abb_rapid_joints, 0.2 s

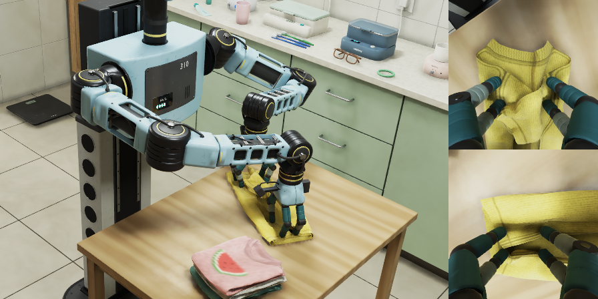R joints 85 9 -94 70 87 -84 -88, 518 0 818, 0 0 -100, -86 51 0, 44, tips 18 -30 131, 19 31 131, -19 30 131, -19 -30 131. L joints 56 44 -70 132 -111 102 141, 325 114 818, 0 0 -100, 51 86 0, 59, tips 19 39 131, 19 -37 131, -19 -35 131, -19 37 132. Torso joints 610. Base. Camera 1196 -1152 1766, -53 69 -49, 77 64 7
T_ROB_R: MoveAbsJ [85.0,9.1,-93.7,69.7,86.7,-83.9,-88.4], vmax, fine, tool0;
T_ROB_R: g_MoveTo 44.4;
T_ROB_R: Set_thumb [18.1,-30.0,131.0];
T_ROB_R: Set_index [18.6,30.6,130.8];
T_ROB_R: Set_middle [-18.6,30.0,131.1];
T_ROB_R: Set_ring [-18.6,-30.2,131.0];
T_ROB_L: MoveAbsJ [56.3,44.0,-70.5,132.4,-111.2,101.9,141.5], vmax, fine, tool0;
T_ROB_L: g_MoveTo 59.5;
T_ROB_L: Set_thumb [18.7,38.6,131.1];
T_ROB_L: Set_index [18.6,-37.1,131.2];
T_ROB_L: Set_middle [-18.6,-35.0,131.2];
T_ROB_L: Set_ring [-18.6,36.6,131.6];
Set_torso [610.3];
Set_base [0.0,0.0,0.0];

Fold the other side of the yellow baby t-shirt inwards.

T_ROB_R: MoveAbsJ [84.8,8.7,-93.7,69.6,86.2,-83.5,-95.1], vmax, fine, tool0;
T_ROB_R: g_MoveTo 44.7;
T_ROB_R: Set_thumb [17.9,-29.9,131.1];
T_ROB_R: Set_index [18.6,30.2,130.8];
T_ROB_R: Set_ring [-18.6,-31.2,131.0];
T_ROB_L: MoveAbsJ [55.6,39.3,-71.4,132.5,-112.6,103.8,152.0], vmax, fine, tool0;
T_ROB_L: g_MoveTo 58.0;
T_ROB_L: Set_thumb [18.7,37.5,131.1];
T_ROB_L: Set_index [18.6,-36.1,131.2];
T_ROB_L: Set_middle [-18.6,-34.6,131.2];
T_ROB_L: Set_ring [-18.6,35.1,131.6];
Set_base [-0.1,0.1,0.0];
